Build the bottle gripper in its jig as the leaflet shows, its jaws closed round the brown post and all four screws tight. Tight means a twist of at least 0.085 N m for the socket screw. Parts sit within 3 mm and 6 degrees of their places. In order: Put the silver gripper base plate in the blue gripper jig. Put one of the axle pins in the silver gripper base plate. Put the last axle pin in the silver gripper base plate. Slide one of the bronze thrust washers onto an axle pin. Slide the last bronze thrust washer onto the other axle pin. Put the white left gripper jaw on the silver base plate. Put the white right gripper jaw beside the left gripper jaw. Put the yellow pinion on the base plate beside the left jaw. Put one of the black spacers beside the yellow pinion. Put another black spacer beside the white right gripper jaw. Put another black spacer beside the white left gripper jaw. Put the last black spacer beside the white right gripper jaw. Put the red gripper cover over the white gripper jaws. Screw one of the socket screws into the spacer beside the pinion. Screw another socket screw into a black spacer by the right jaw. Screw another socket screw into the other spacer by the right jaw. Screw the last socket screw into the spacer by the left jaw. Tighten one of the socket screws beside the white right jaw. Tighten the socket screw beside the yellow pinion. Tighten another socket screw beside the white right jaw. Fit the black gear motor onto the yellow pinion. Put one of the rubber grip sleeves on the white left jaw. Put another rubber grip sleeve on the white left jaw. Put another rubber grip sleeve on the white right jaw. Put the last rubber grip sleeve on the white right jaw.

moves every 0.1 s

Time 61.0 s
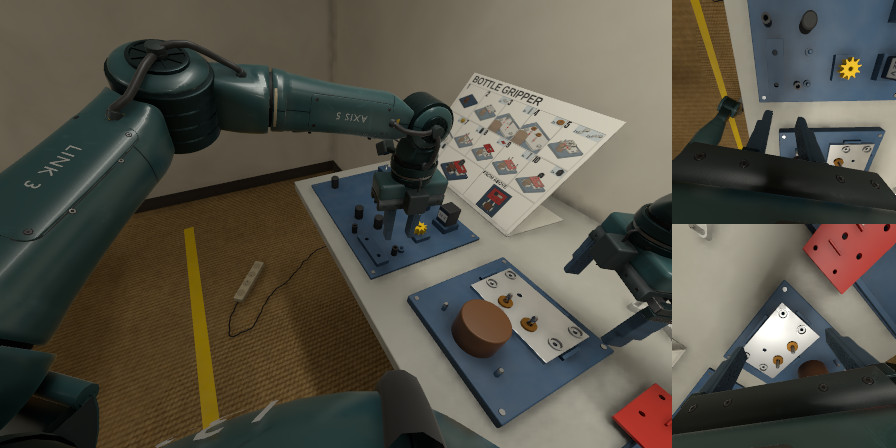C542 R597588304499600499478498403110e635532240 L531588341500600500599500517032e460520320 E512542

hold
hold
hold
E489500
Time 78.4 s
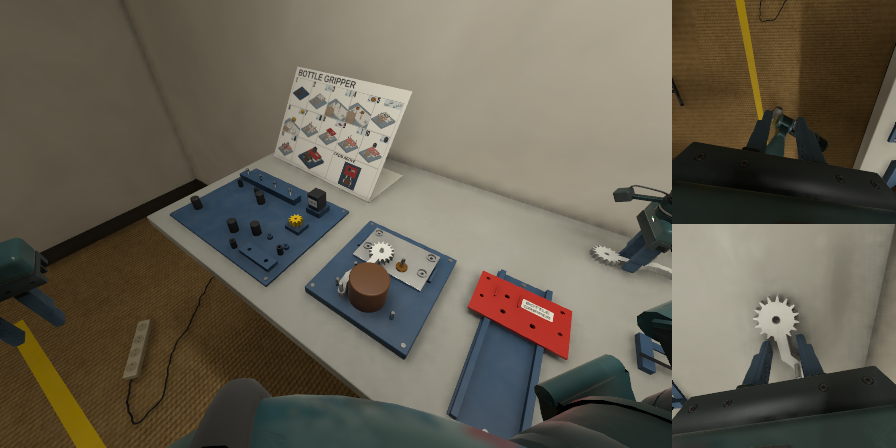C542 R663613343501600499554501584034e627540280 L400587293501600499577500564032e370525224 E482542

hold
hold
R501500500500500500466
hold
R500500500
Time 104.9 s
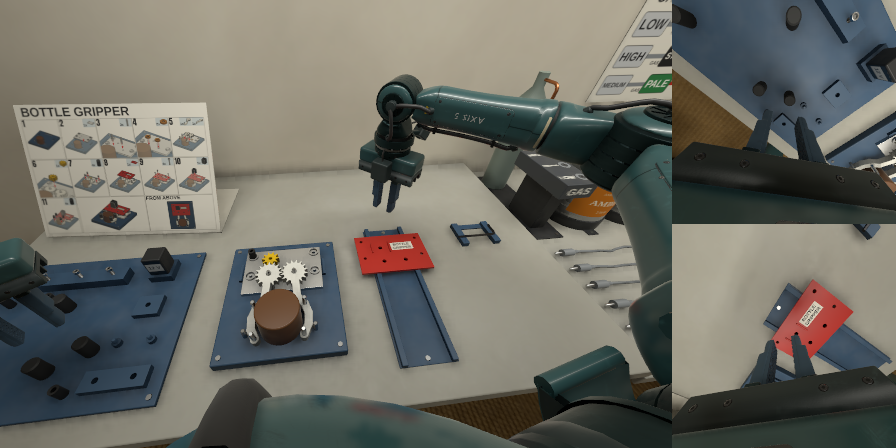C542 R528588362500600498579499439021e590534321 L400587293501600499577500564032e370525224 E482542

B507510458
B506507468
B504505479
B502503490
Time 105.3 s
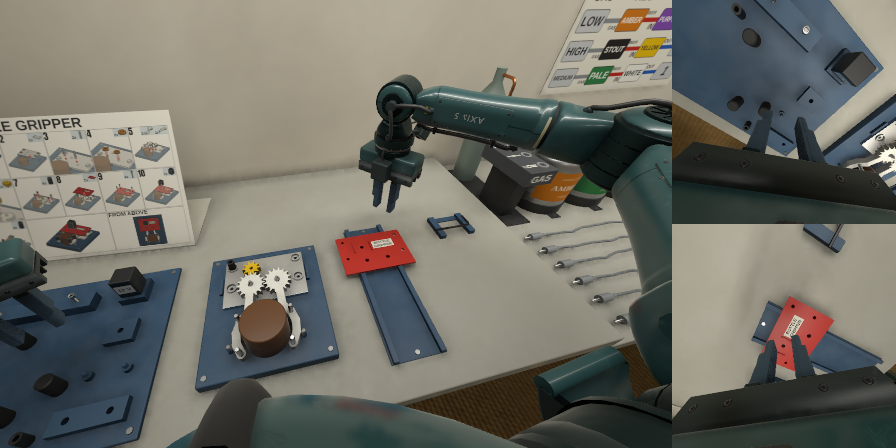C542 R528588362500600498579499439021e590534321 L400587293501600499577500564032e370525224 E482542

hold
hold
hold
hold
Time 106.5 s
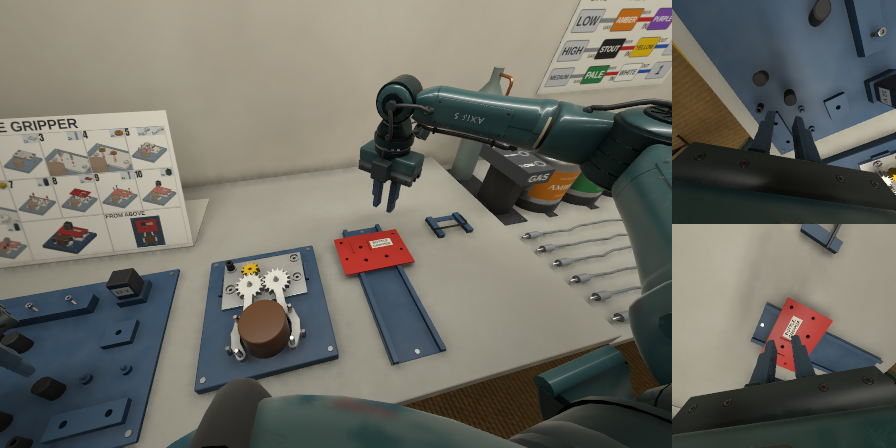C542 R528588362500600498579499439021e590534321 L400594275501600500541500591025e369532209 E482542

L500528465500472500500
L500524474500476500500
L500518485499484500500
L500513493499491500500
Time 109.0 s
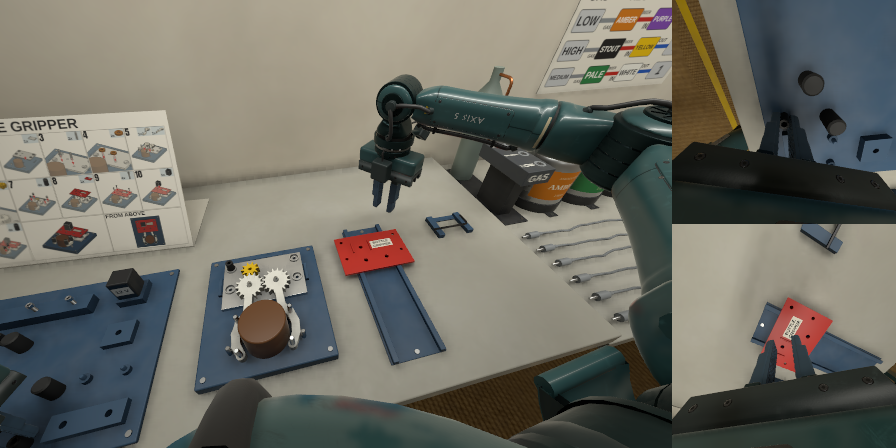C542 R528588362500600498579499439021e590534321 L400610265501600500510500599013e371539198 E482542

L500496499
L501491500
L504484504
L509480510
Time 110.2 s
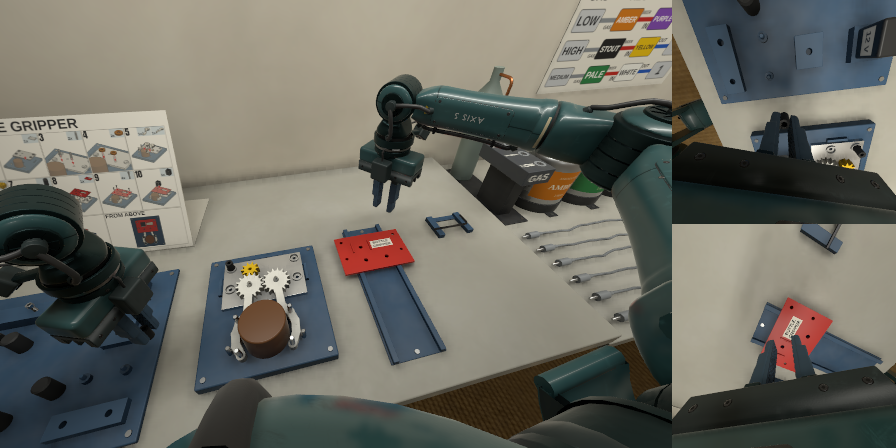C542 R528588362500600498579499439021e590534321 L433595298500600499510501599013e377523247 E482542

L544495543e534490554
L544495543
L544495543
L545497544
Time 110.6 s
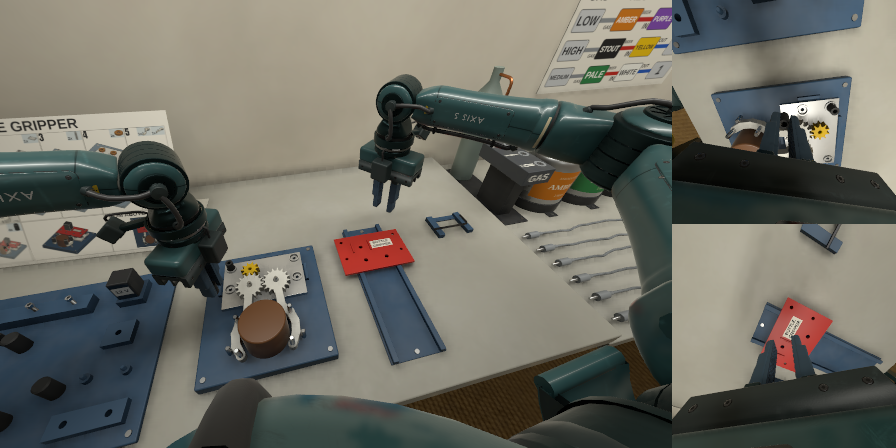C542 R528588362500600498579499439021e590534321 L452593316500600499510501599013e392521270 E482542

L544498544
L543500543
L541503542
L539506539
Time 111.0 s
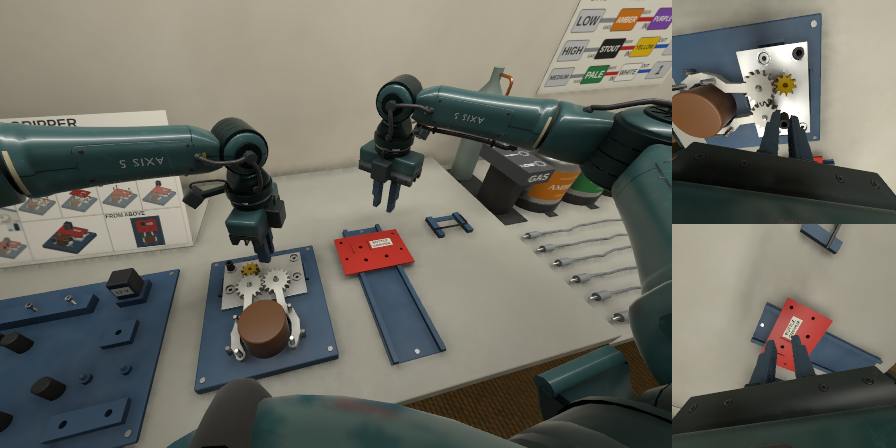C542 R528588362500600498579499439021e590534321 L471594334500600499510501599013e413524285 E482542

L531511531
L520515522
L509515513
L502513506
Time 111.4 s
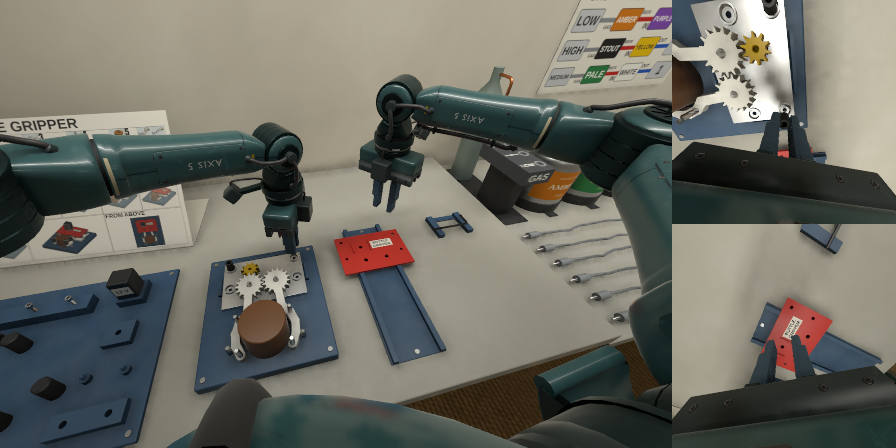C542 R528588362500600498579499439021e590534321 L479600343500600500510500599013e426530291 E482542

L499509501
L499505500500499500500
hold
L500500501500500500500
L500500501
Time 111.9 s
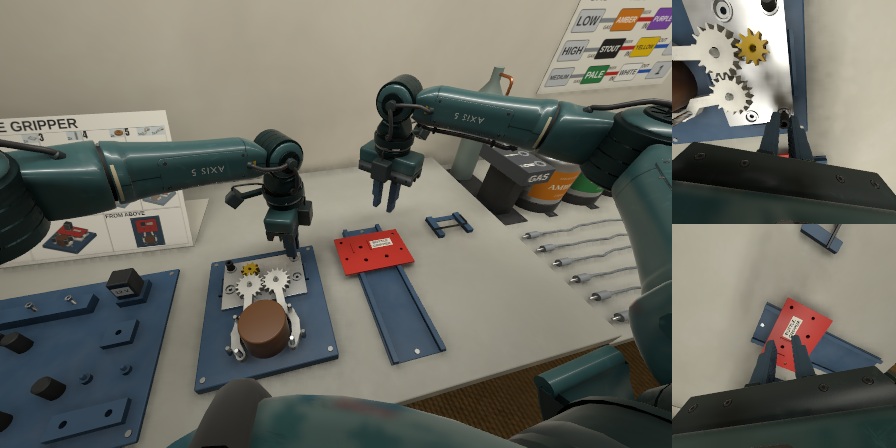C542 R528588362500600498579499439021e590534321 L479601343500600500510500600013e426531291 E482542

L500500500
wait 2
L500502500
L500504500
L500506500
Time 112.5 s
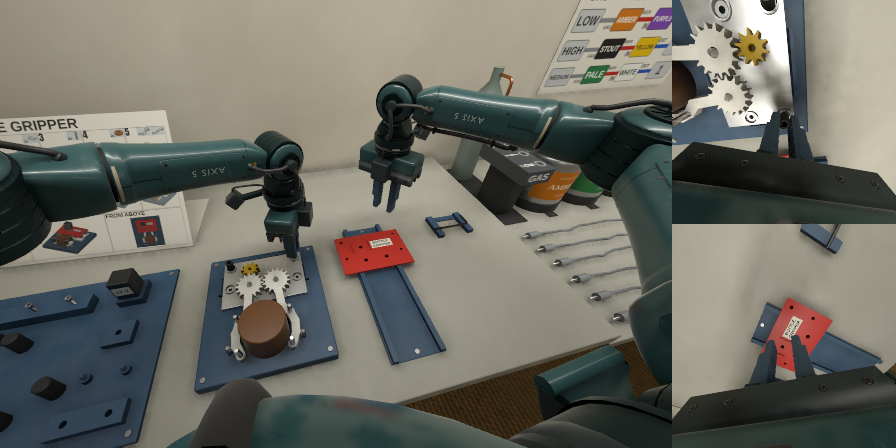C542 R528588362500600498579499439021e590534321 L479602343500600500510500600013e427531291 E482542

L500507500
L500506500
L500503500
L500501500
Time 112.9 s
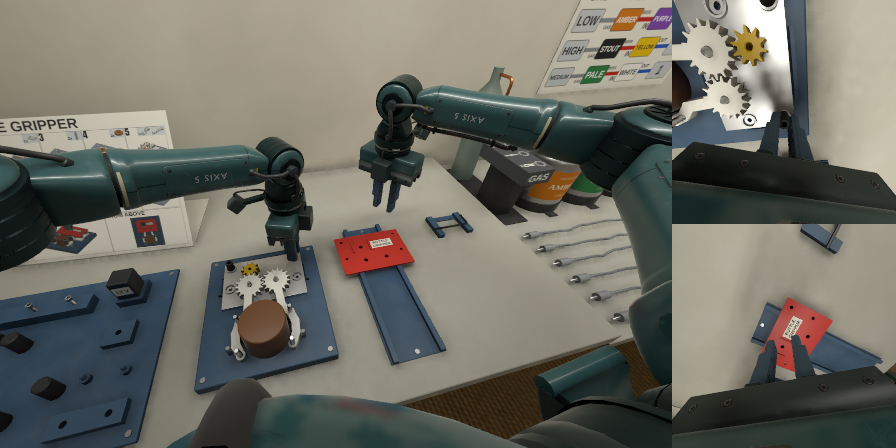C542 R528588362500600498579499439021e590534321 L479604343500600500510500600013e427533291 E482542

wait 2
E508500
E530500
E556500
E570500
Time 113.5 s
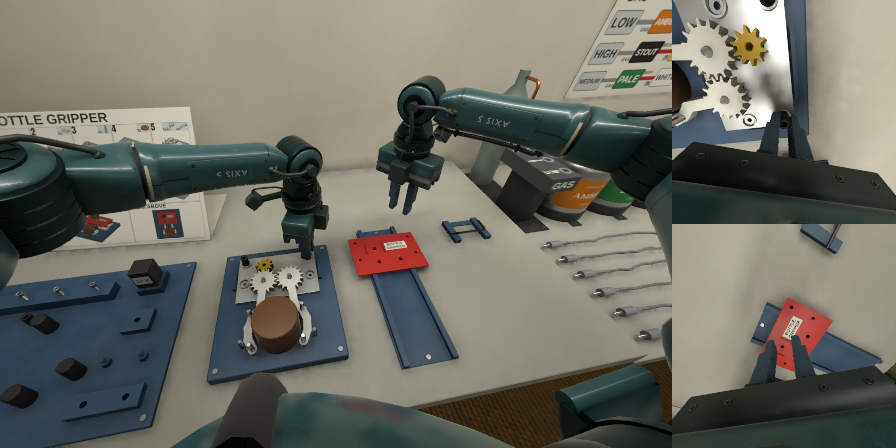C542 R541588359500600498573499431021e599534312 L490604344500600500519500598013e433533298 E488542

E562500
hold
hold
hold
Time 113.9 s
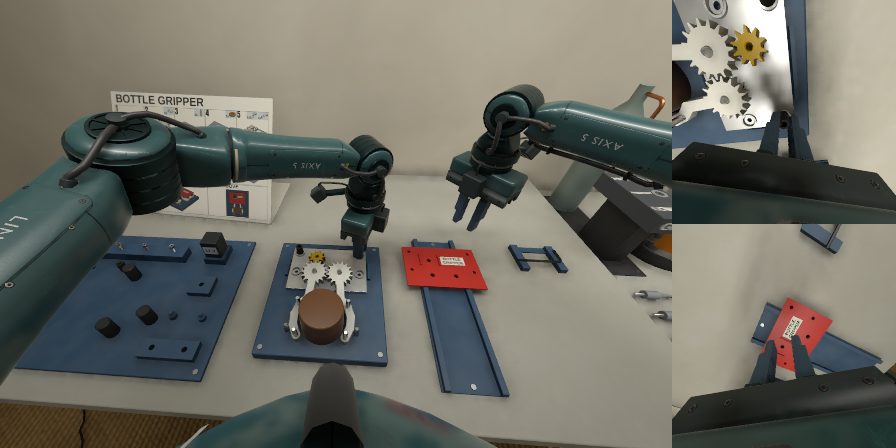C542 R567588348500600498557499418021e613534291 L514604345500600500539500592013e449533311 E499542

hold
hold
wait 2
L500501500500500500510
hold
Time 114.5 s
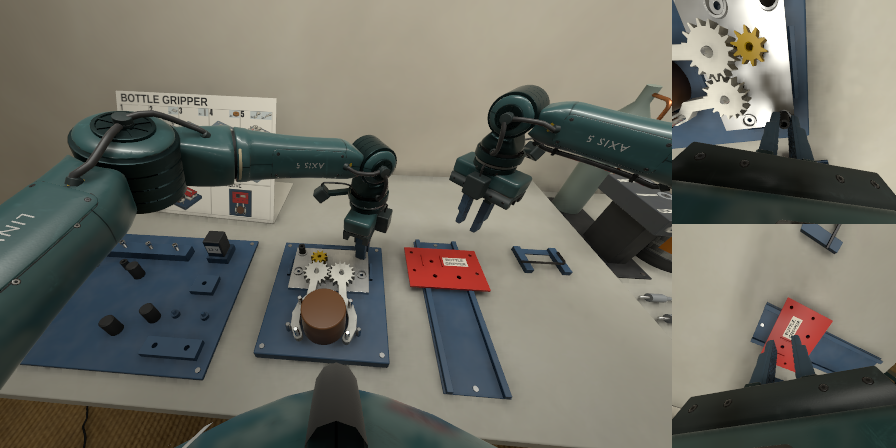C542 R568588348500600498556499417021e614534290 L515605344500600500540500592018e450533312 E500542

hold
hold
L500498500
L500493500
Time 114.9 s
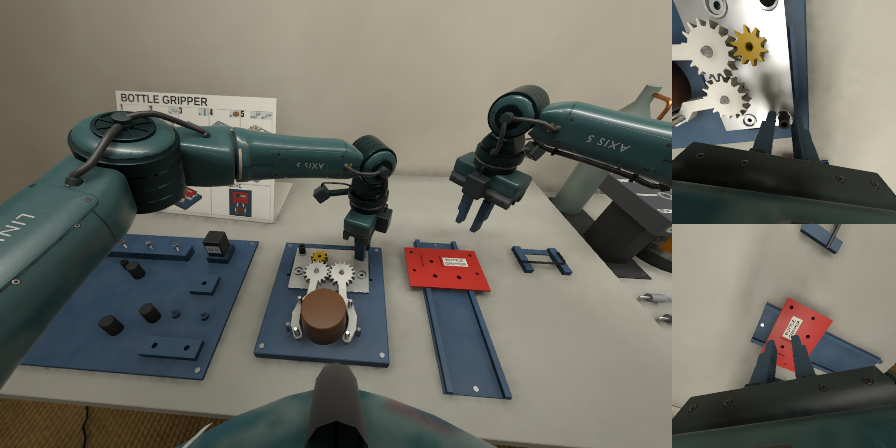C542 R568588348500600498556499417021e614534290 L515605344500600500540500592023e450533312 E500542

L498486500
L493479500e493485499
L483478500500499500500
L469482500500497500500
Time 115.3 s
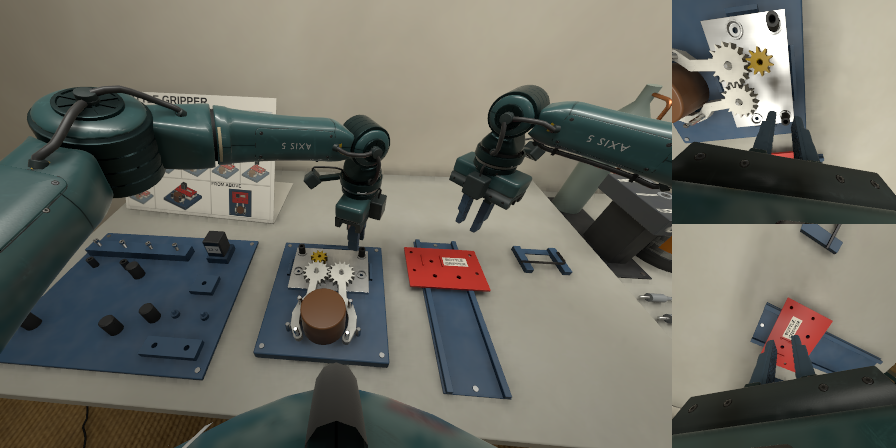C542 R568588348500600498556499417021e614534290 L510596344500600500539500592023e445527311 E500542

L455489499500496500503
L444493499500496500500
L438496499499496500500
L436498499499496500500
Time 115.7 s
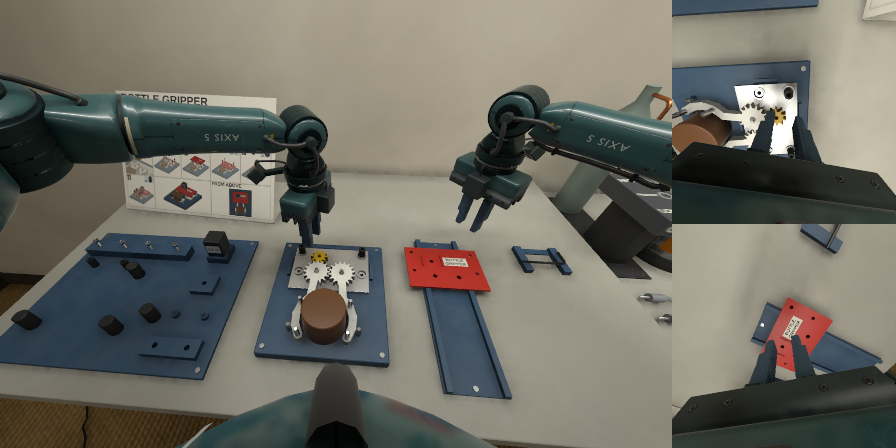C542 R568588348500600498556499417021e614534290 L485593344501600500533500594026e424524308 E500542

L436498499500496500500e449495480
L436498499500496501500e453494477
L436498499499496501500
L437498499499496500500
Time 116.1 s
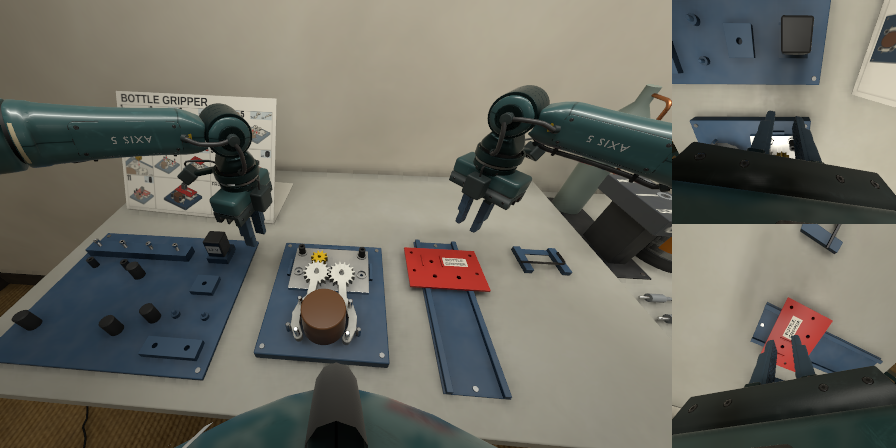C542 R568588348499600498556499417021e614534290 L458592343500600500528500596026e403523298 E500542

L435499499500496500500
L436499498500496501500
L436500498500496501500
L437502499500496501500e474504471
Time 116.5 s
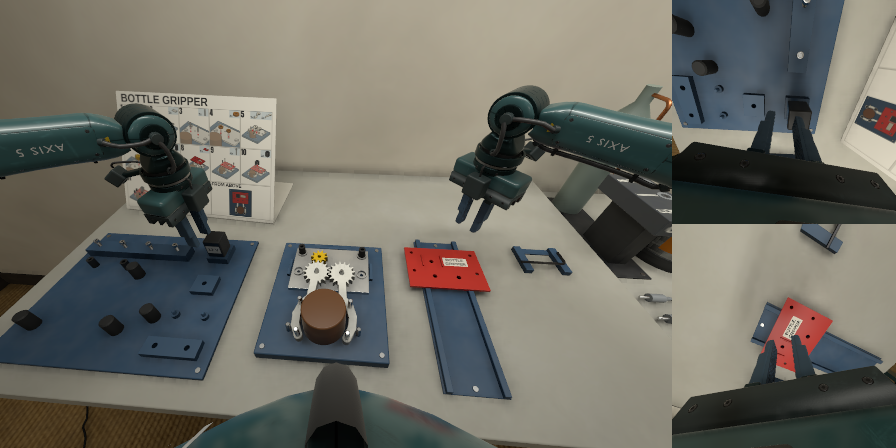C542 R568588348499600498556499417021e614534290 L430592342501600500522500598026e387526284 E500542

L436504499499495500500
L436506499499495500500
L437508499500496501500
L437509499500496501500
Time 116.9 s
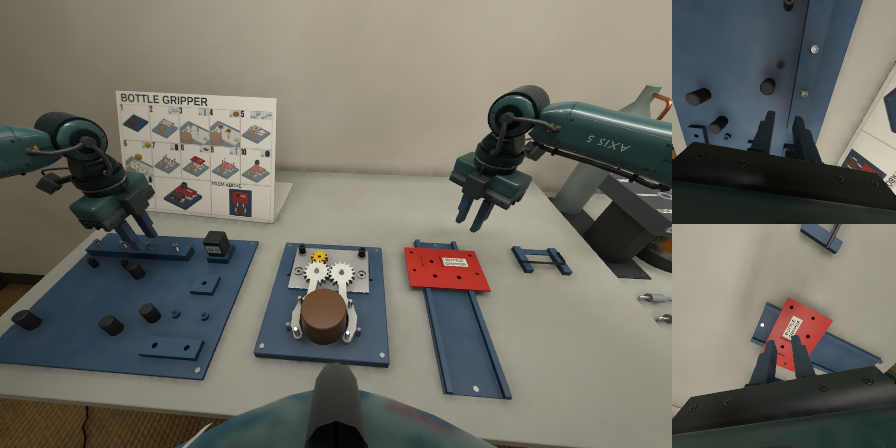C542 R568588348500600498556499417021e614534290 L403595341500600500515500599026e378529273 E500542

L438509499500496500500
L439510499500496500500e493504487
L445511499500496501500
L455512499500496501500
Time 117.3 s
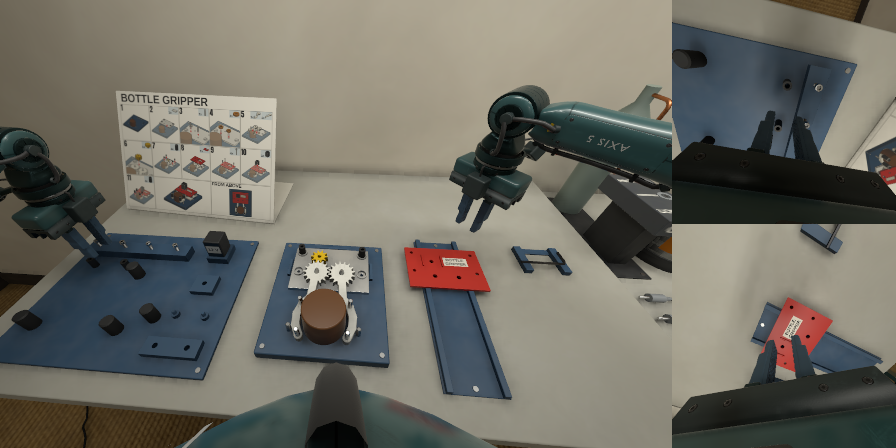C542 R568588348500600498556499417021e614534290 L378600340501600500509500600026e375531267 E500542

L467514499500497500500
L481513500500498500500
L492510500
L498505500
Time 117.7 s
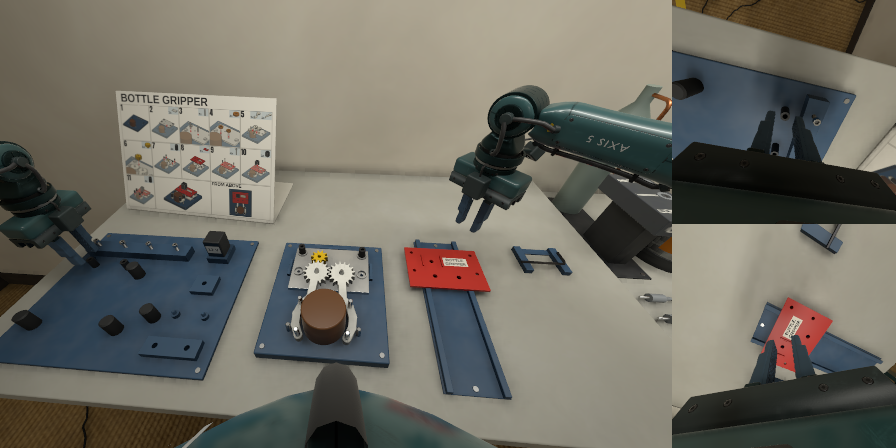C542 R568588347500600498556499417021e614534290 L370604340501600499507501600026e375534267 E500542

L500503500
hold
hold
hold
L500503501
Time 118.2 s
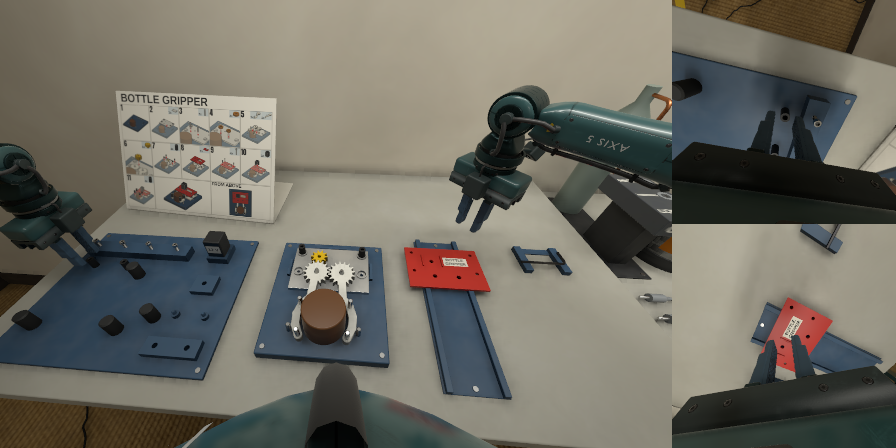C542 R568588348500600498556499417021e614534290 L370605340500600500507500600026e375534267 E500542

L500506501
L500509501
L500510500
L500508500
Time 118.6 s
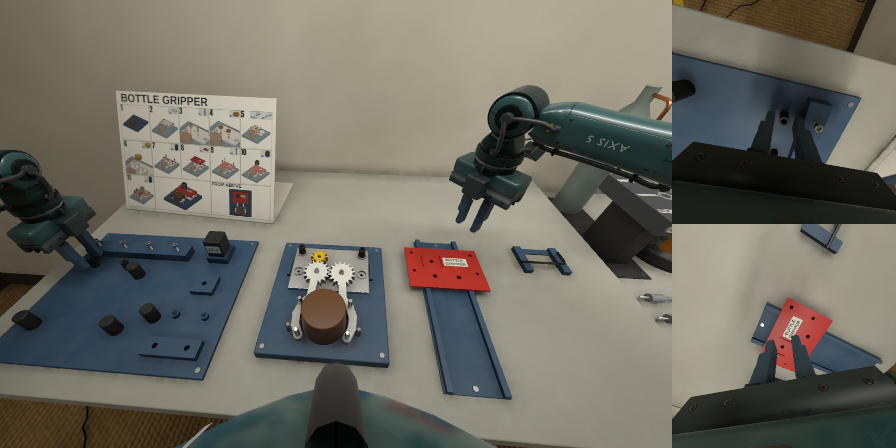C542 R568588348500600498556499417021e614534290 L370608340500600500507500600026e375535268 E500542

L500504500
L500502501
hold
L500500500500500500474
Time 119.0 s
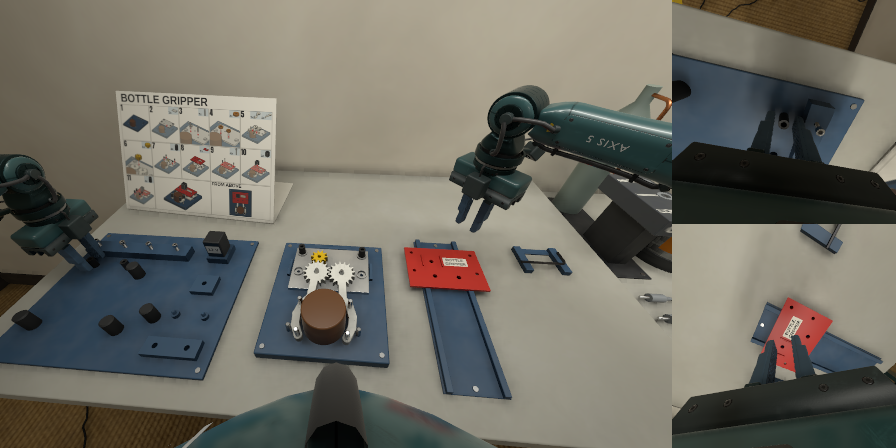C542 R568588348500600498556499417021e614534290 L370610341500600499507500600026e375535268 E500542

hold
hold
hold
hold
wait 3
